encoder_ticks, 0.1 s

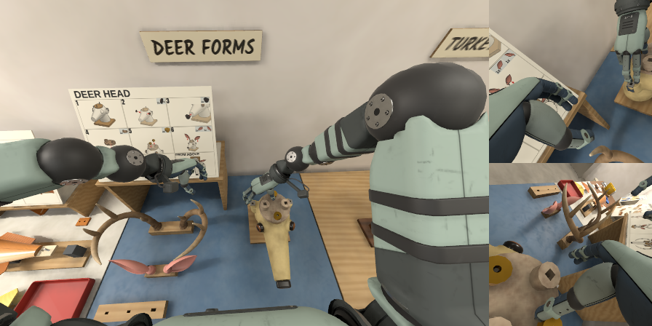R joints 139 -2 -2 113 -44 -24 -78, 414 -73 241, 0 0 -100, -10 99 0, 81, tips 16 -7 105, 20 87 105, 5 88 105, -8 34 55. L joints 148 52 50 134 40 -6 -25, 411 119 352, -11 -23 -97, -90 43 0, 41, tips 13 -13 105, 20 -66 105, 5 -66 105, -8 -34 55. Torso joints 838. Base. Head -3 48. Camera 132 -3 750, 66 -4 -75, -5 -100 0
3625,2031,2020,3330,1547,1780,1163,81,16,-7,105,20,87,105,5,88,105,-8,34,55,3730,2637,2621,3568,2507,1979,1759,41,13,-13,105,20,-66,105,5,-66,105,-8,-34,55,838,0,0,2048,2013,2597

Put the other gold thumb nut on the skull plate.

3616,2026,2033,3305,1550,1776,1182,80,12,-5,105,19,87,105,5,87,106,-8,34,55,3729,2637,2621,3567,2507,1979,1759,41,12,-12,105,19,-66,105,5,-66,105,-8,-34,55,838,0,0,2048,2013,2597
